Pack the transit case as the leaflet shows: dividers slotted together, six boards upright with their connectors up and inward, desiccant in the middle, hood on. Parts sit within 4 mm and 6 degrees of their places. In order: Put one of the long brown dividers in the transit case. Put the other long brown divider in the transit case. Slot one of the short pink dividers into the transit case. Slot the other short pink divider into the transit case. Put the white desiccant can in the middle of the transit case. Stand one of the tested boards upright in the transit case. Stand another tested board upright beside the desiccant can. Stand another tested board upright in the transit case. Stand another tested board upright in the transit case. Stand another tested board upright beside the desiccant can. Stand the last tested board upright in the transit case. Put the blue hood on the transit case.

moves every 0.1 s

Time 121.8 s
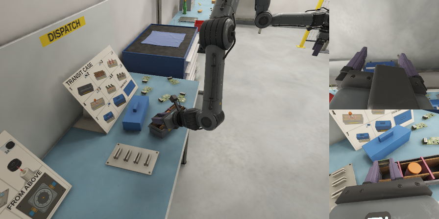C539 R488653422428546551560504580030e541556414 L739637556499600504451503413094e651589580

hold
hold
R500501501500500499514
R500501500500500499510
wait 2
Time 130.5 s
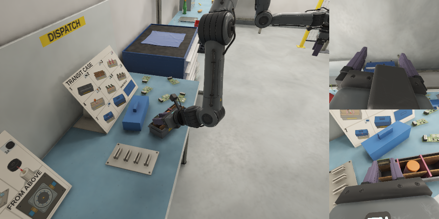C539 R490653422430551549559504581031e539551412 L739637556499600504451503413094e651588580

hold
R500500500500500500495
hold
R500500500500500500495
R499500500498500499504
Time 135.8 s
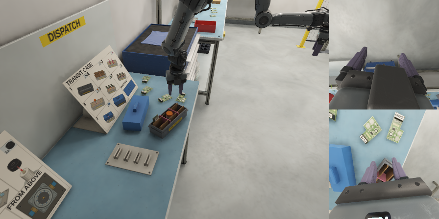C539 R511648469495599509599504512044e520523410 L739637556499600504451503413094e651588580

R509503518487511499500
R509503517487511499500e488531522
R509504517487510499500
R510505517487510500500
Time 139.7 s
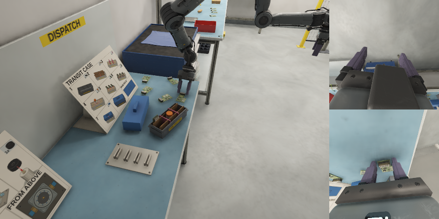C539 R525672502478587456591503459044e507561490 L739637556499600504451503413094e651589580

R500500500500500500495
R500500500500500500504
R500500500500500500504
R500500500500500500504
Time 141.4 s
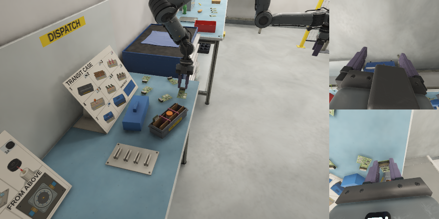C539 R524658497488594469596503473030e497547470 L739637556499600504451503413094e651588580

R495485488513489497500e503482435
R495485487513489498500e510483435
R496485488513489498500e515482438
R496488489513489499500e520481442
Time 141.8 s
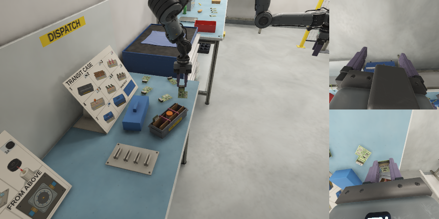C539 R521651491496599487599503490030e500539442 L739637556499600504451503413094e651589580

R495491488513489500500e524481446
R494493487514489500500
R493493488514489501500
R493492488514489501500
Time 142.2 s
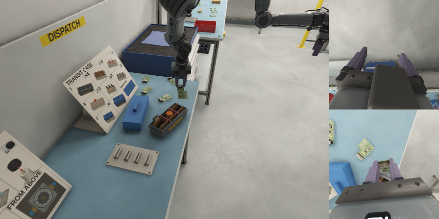C539 R518646485496600506600504508030e510530422 L739637556499600504451503413094e651589580

R495492488514488502500
R494492487513488503500
R493492487513489503500
R493492488514489503500
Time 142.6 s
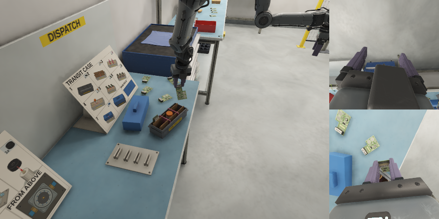C539 R515642479489596525596504526030e520520410 L739637556499600504451503413094e651589580

R493491488513489504500
R493491487513489505500
R493491487513488505500
R492493483513488506500
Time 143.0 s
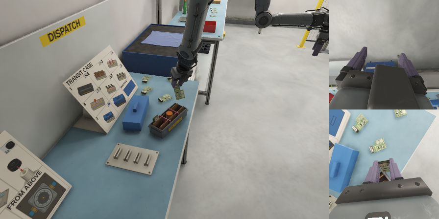C539 R512638472477589540590503544030e526513405 L739637556499600504451503413094e651589580

R491495479512488507500
R492496478512488508500
R492496478512488508500
R492495478512488509500
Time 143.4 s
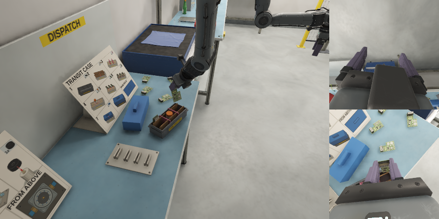C539 R509635462460577550580503560030e528514404 L739637556499600504451503413094e651589580

R491494477511488509500
R491495477510488510500
R491495477510488510500
R491494477510487511500
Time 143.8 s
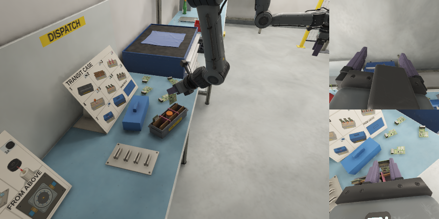C539 R506633451441562552568503573030e527522406 L739637556499600504451503413094e651589580

R490495477509488511500
R486501476506493507500
R481507475
R484509480
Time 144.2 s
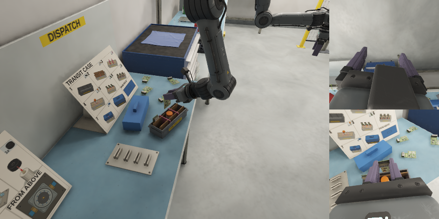C539 R500633440429550550559503581030e527531408 L739637556499600504451503413094e651589580

R491509488
R497506495
hold
hold
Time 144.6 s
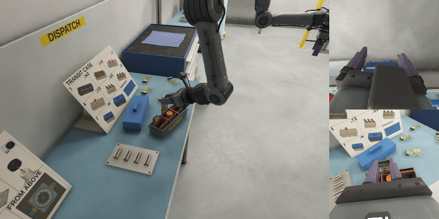C539 R498636436429550550559503581030e527534409 L739637556499600504451503413094e651589580

hold
hold
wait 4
R500506500
R500512500
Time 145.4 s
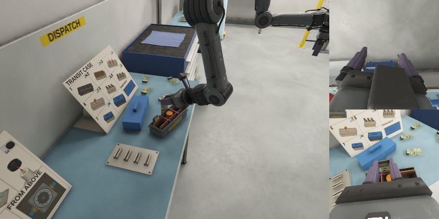C539 R498637436429550550559503581030e527534409 L739637556499600504451503413094e651589580

R500513500
R500512500
R500513499499500499500
R500513500
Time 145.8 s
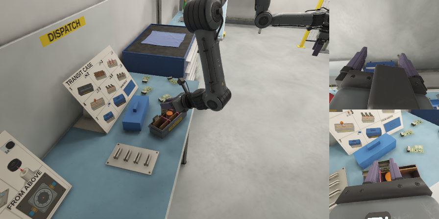C539 R498643436430551550559503581030e528540412 L739637556499600504451503413094e651589580

R499513500
R500513500
R500510500
R500508500499499499500
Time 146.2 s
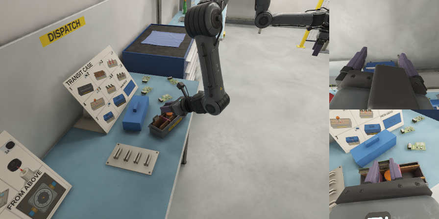C539 R498648436430551550559503581030e529545414 L739637556499600504451503413094e651589580

R500507499
R500506499
hold
hold
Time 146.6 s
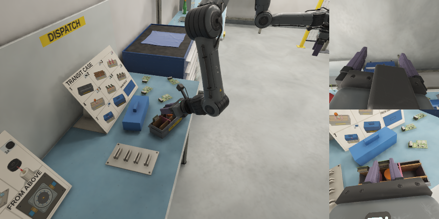C539 R498650436430552549559503581030e530547414 L739637556499600504451503413094e651589580

hold
R500500500
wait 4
R501502500500501500500
R502504501
R502504502
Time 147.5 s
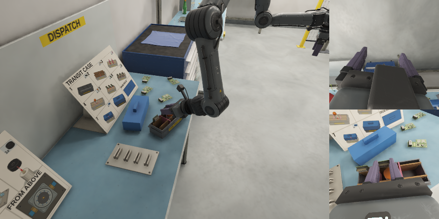C539 R498651436430552549559503580030e530548415 L739637556499600504451503413094e651589580

R501503501
hold
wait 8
R501500499
hold
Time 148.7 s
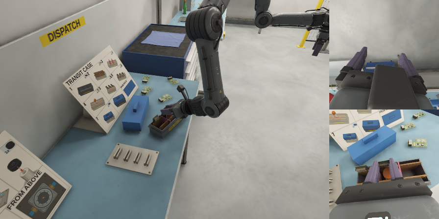C539 R498652436430552549559503580030e530549415 L739637556499600504451503413094e651589580

R500500499500501500500
R500500500
R500500500500500500500
hold
hold
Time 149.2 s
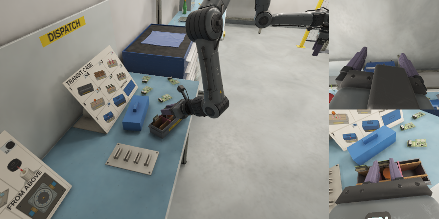C539 R498652436430552550560503580030e530549415 L739637556499600504451503413094e651589580

hold
hold
hold
R500500500500500500515
R500500500500500500510
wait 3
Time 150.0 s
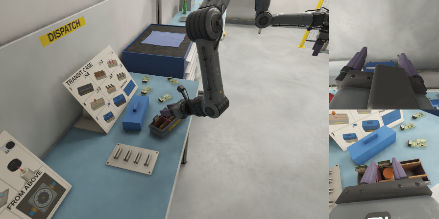C539 R498652436430552550560503580040e530549415 L739637556499600504451503413094e651589580

hold
hold
hold
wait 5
R497500502497500497500
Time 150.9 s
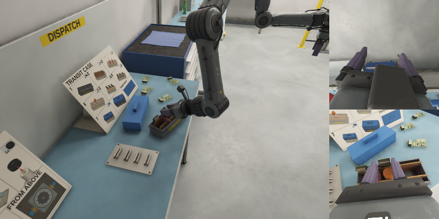C539 R498652436431553550560503580040e530549415 L739637556499600504451503413094e651589580

R495500504495499494500
R496500503
hold
hold
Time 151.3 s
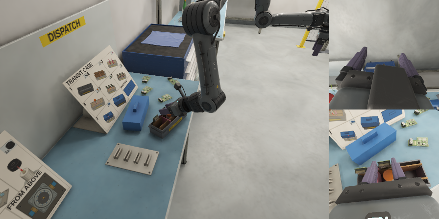C539 R497652438433557547559503581040e527544414 L739637556499600504451503413094e651589580

hold
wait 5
R500500500500500500495
hold
R500500500500500500495
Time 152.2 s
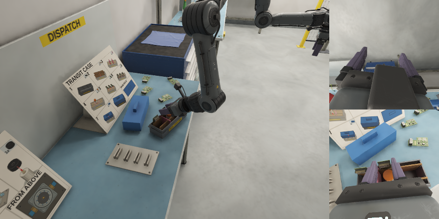C539 R497652438433557547559503581037e527544414 L739637556499600504451503413094e651589580

hold
R500500500500500500495
hold
R500500500500500500495
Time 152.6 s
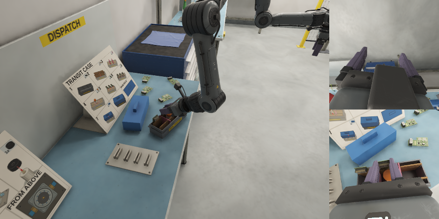C539 R497652438433557547559503581031e527544414 L739637556499600504451503413094e651589580

hold
R500500500500500500495
R500500500500500500504
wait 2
R501499499501500501500
R502498498502500503500
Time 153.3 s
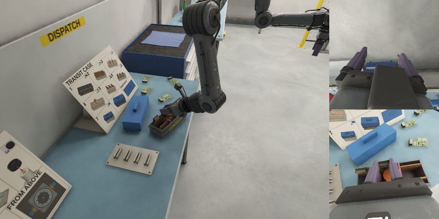C539 R497652437432556548559503581030e528544414 L739637556499600504451503413094e651589580

R502499497503500504500
R502500498503501504500e511511501
R502500499503501503500
R502500498502500503500
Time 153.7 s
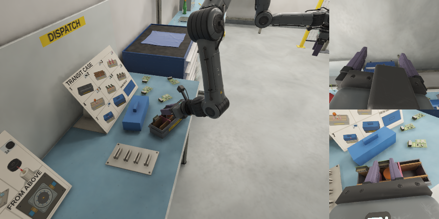C539 R498652436430550551560503580030e532549415 L739637556499600504451503413094e651588580

R502500499
R501500498501500501500e507503498
R500500499501500501500
hold
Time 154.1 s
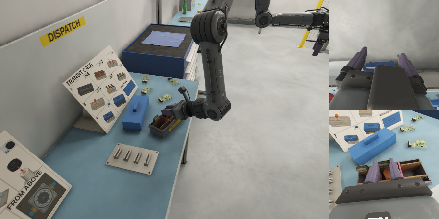C539 R499652436429548551560503580030e534551415 L739637556499600504451503413094e651588580

hold
hold
R500500499
hold
hold
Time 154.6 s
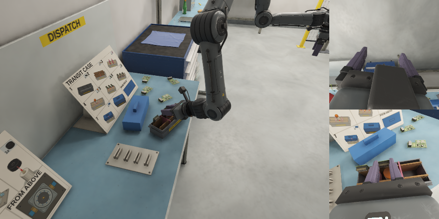C539 R499652436429548551560503580030e534551415 L739637556499600504451503413094e651588580

hold
hold
R501500500501500501500
R501501500
R501501500
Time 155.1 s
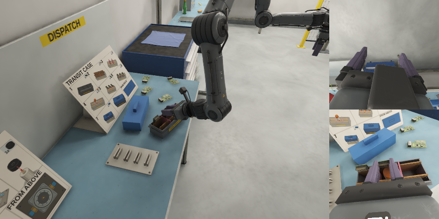C539 R499652436428547552560503580030e535552415 L739637556499600504451503413094e651588580

hold
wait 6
R500500500500500501514
R500500500500500501510
hold
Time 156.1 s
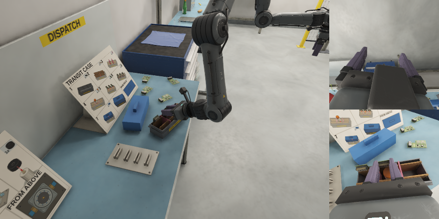C539 R499652436428546552560503580030e535553415 L739637556499600504451503413094e651588580

hold
hold
hold
hold
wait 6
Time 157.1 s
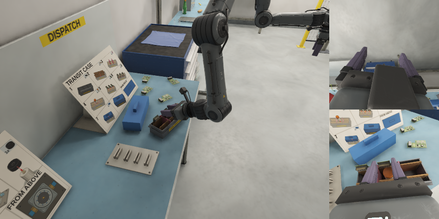C539 R499652436428546552560503580040e535553415 L739637556499600504451503413094e651588580

R502496499500500500505e502495494
R503492498
R502484497e498482489
R500479502500500499500
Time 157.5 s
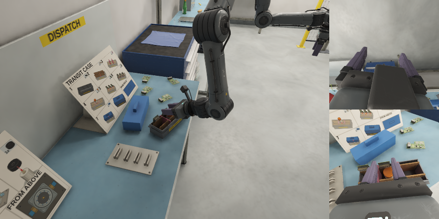C539 R500648435428546551559503580044e535548412 L739637556499600504451503413094e651588580

R500483516497502495500
R501491532493503491500
R500492539491504489500
R502493539491505489500
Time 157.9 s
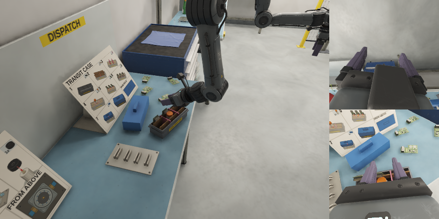C539 R499643447436559549562503578045e528532408 L739637556499600504451503413094e651588580

R502498541490506489500
R503504546489506488500
R504505548489506487500
R505505546489506488500
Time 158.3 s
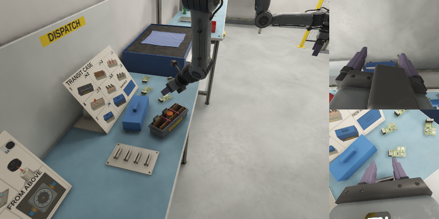C539 R500643467451576543569504572045e524524408 L739637556499600504451503413094e651588580

R505505544488506488500
R506506545488506488500
R506506545487507489500e485518517
R506506544487506489500
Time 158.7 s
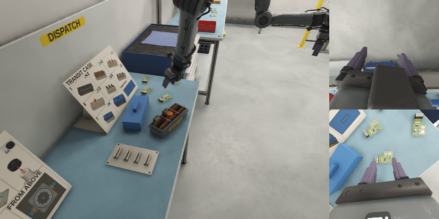C539 R502646488469590532577504564045e519528413 L739637556499600504451503413094e651589580

R505505544487506489500
R503504544486506490500
R504504544486506490500e475533553
R505504544486505490500
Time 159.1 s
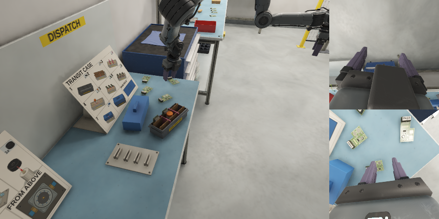C539 R503648508485598515583504556045e508541431 L739637556499600504451503413094e651589580

R505505542486505491500
R504506543486505492500
R505510542488504493500
R505515543491503494500
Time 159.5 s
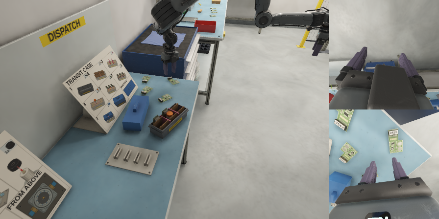C539 R504651527497600497587504549045e501551461 L739637556499600504451503413094e651588580

R505519541492503495500e506518565
R504519540493503496500
R503517530
R500514518499500500500
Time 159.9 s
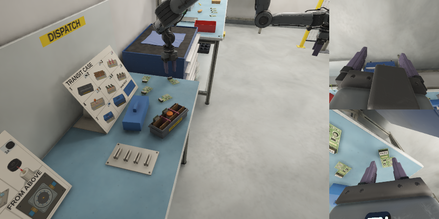C539 R506659544503599488589503545045e504557486 L739637556499600504451503413094e651588580

R499508506
hold
hold
hold
